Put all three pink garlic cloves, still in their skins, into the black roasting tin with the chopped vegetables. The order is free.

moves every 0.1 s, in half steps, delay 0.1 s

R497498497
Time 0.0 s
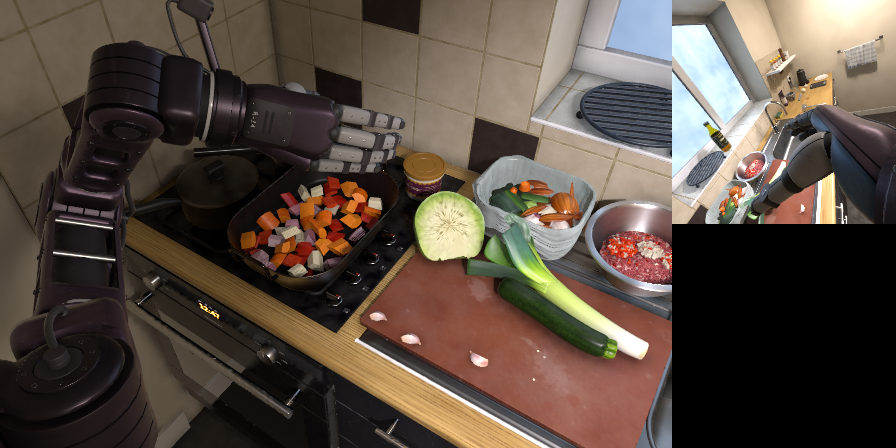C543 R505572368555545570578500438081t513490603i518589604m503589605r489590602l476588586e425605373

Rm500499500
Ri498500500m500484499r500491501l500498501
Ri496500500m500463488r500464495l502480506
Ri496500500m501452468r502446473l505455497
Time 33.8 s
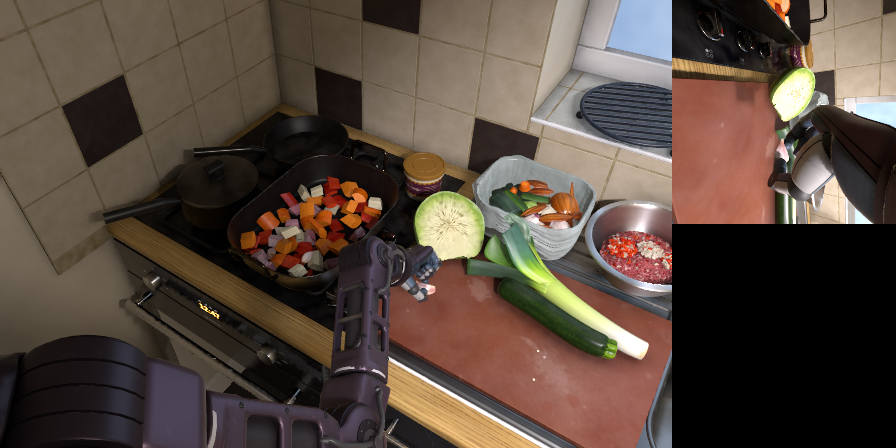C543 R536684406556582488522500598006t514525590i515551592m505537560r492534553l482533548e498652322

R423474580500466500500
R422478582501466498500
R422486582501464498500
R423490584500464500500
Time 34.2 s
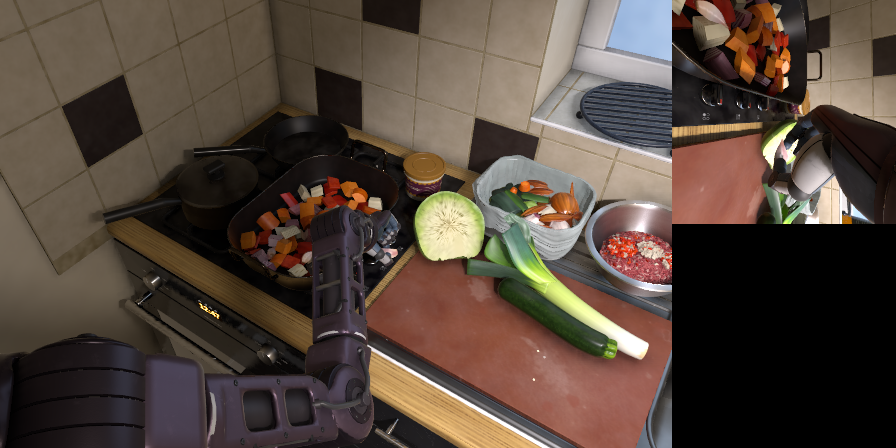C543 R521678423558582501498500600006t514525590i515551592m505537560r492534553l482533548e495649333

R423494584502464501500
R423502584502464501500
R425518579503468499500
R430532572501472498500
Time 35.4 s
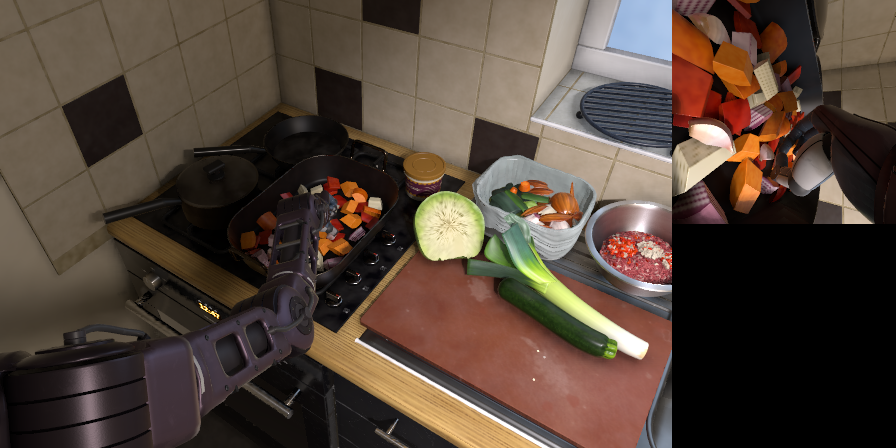C543 R495690453554581523461500592000t514532591i516544592m506536562r492534556l482533550e478641357

Rt500500499i500499499
Rt500498499i500500499
Rt500492500i499507500
Rt500487500i498515500
Rt500486501i498517500
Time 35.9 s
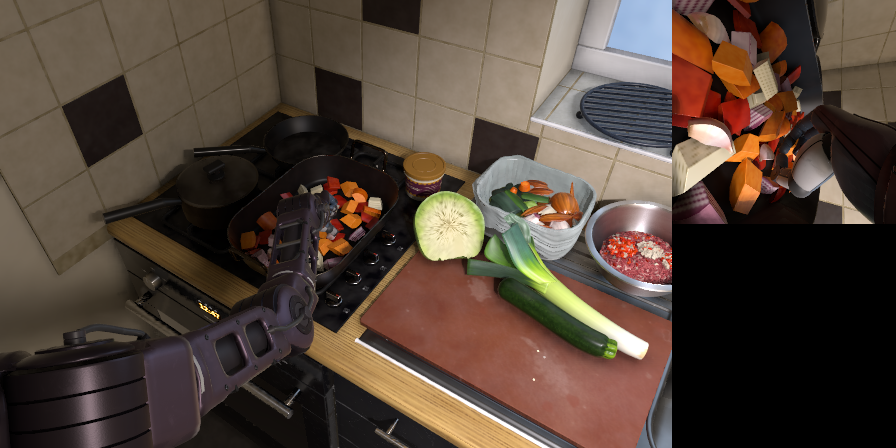C543 R496690453554581523461500592000t514531590i516544592m506536562r492534556l482533550e478641357

hold
Rt500495500
hold
hold
R499496497
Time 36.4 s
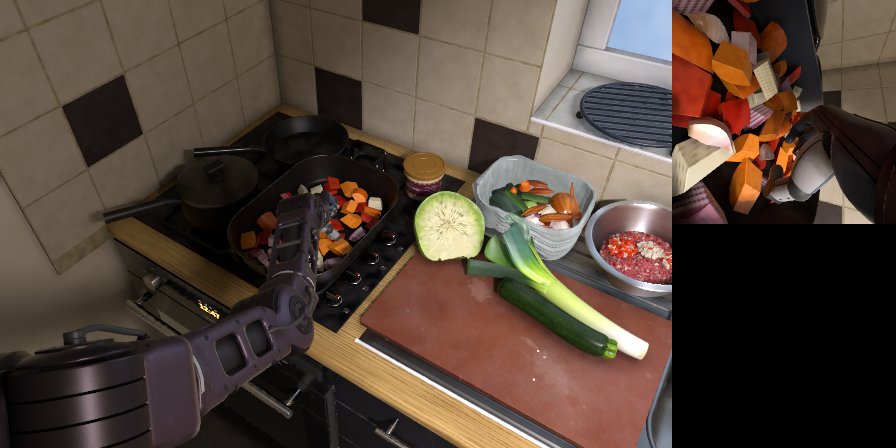C543 R496690453554581523461500592019t514517591i514561592m506536562r492534556l482533550e478641357

hold
R499484497
R497464497
R497434492
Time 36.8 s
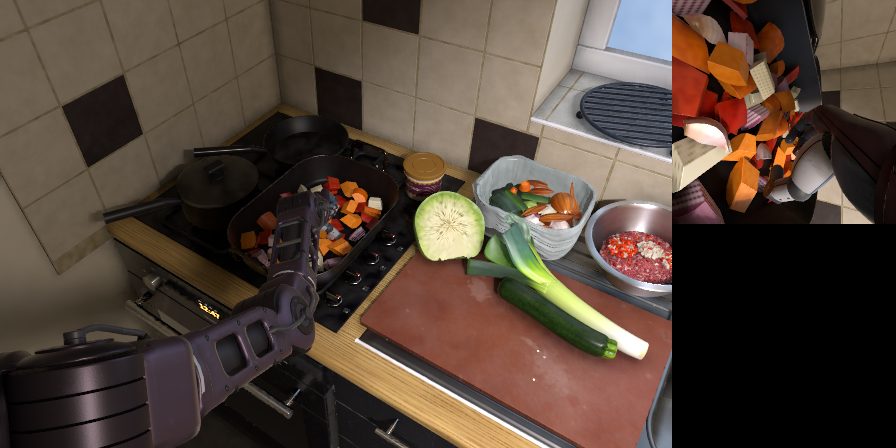C543 R496688453554581523461500592019t514517591i514561592m506536562r492534556l482533550e478641357

R494408483
R491394469
R484394451
R480402435
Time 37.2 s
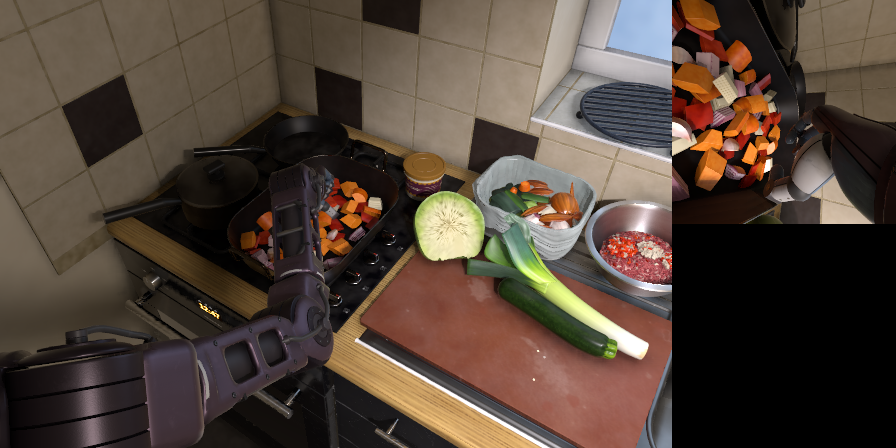C543 R495673450554581523461500592019t514517591i514561592m506536562r492534556l482533550e484642353

R479412421
R479428421
R482446435
R486466458e523496485
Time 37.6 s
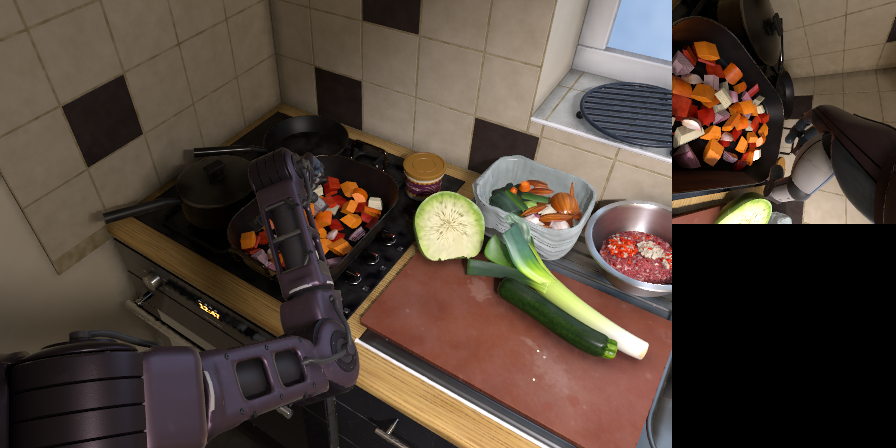C543 R491655435554581524461499592019t514517591i514561592m506536562r492534556l482533550e492644345

R493484480
hold
R498500499
hold
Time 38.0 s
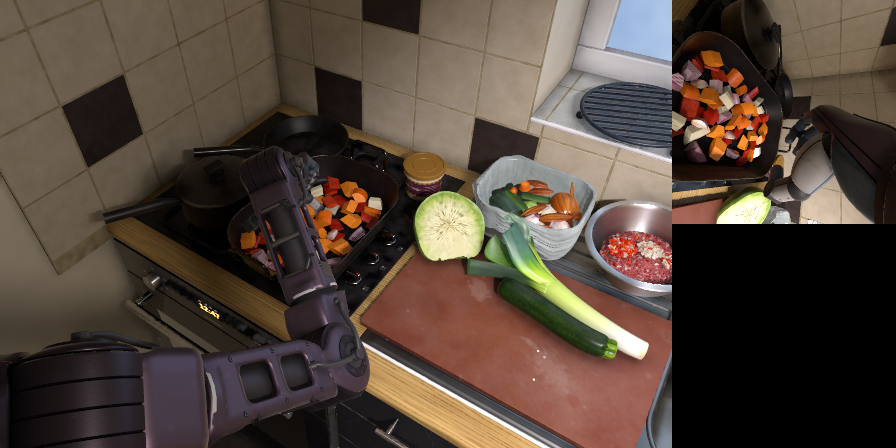C543 R489652431554581523461500592019t514517591i514561592m506536562r492534556l482533550e494643343

hold
hold
hold
hold
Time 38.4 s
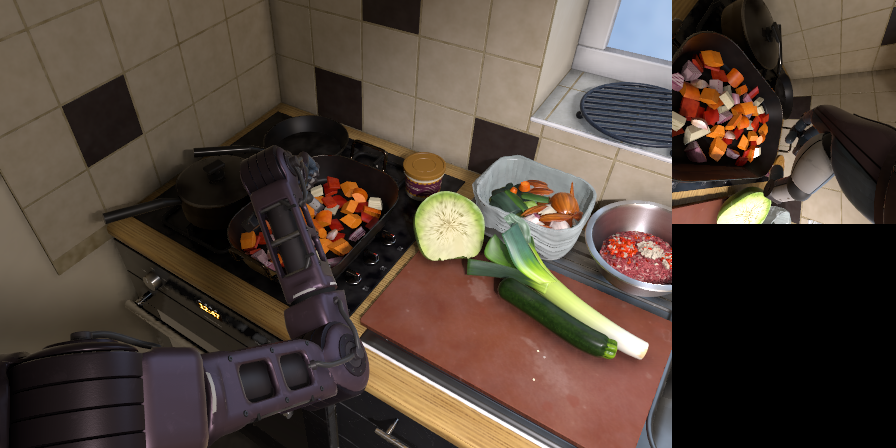C543 R489652431554581523461500592019t514517591i514561592m506536562r492534556l482533550e494643343

hold
hold
hold
hold
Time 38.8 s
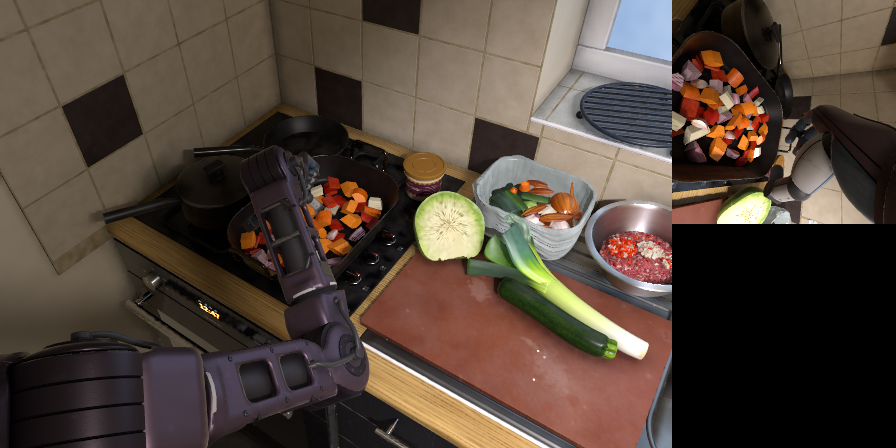C543 R489652431554581523461500592019t514517591i514561592m506536562r492534556l482533550e494643343

done
